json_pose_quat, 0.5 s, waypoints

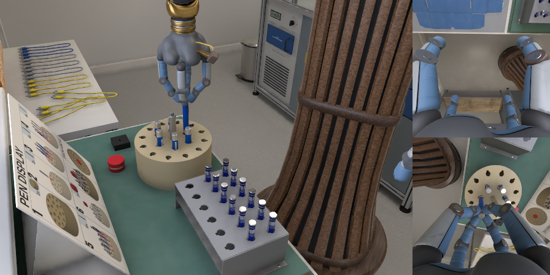R 492 -343 1026, 0 0 -100, 44 -90 0, 11, tips 0 -15 178, 16 0 178, 1 15 179, -15 0 178. L 701 293 1149, 0 0 -100, 20 -98 0, 195, tips 0 110 179, 110 0 179, 0 -110 179, -110 0 179. Camera 1229 142 1482, -72 -41 -56, -50 87 1
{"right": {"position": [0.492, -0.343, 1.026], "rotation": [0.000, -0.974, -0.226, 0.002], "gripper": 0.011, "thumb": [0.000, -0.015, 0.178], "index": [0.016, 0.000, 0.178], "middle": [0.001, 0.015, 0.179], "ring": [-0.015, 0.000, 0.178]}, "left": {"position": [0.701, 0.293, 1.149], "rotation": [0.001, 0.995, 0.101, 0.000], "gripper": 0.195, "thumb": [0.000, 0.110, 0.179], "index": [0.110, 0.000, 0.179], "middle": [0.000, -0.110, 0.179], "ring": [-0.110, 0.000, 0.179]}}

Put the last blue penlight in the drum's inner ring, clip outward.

{"right": {"position": [0.492, -0.343, 0.986], "gripper": 0.000, "thumb": [0.000, -0.007, 0.174], "index": [0.009, -0.001, 0.175], "middle": [0.000, 0.003, 0.171], "ring": [-0.005, 0.000, 0.173]}}
